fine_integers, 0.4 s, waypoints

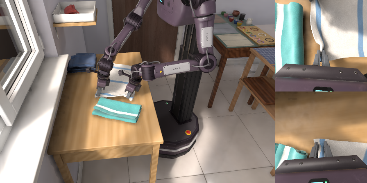R 573 59 778, 30 -9 -95, -30 -95 -1, 17. L 413 155 783, 22 -21 -95, -68 -73 0, 4. Base. Camera 707 1032 1577, -29 -72 -64, -93 37 0
57251,5852,77771,30243,-4697,4828,1693,41345,15529,78278,27903,-10932,4332,404,0,0,0

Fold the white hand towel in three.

57043,5303,77350,30183,-4662,4796,944,41331,15532,78274,27890,-10971,4323,0,0,18,0
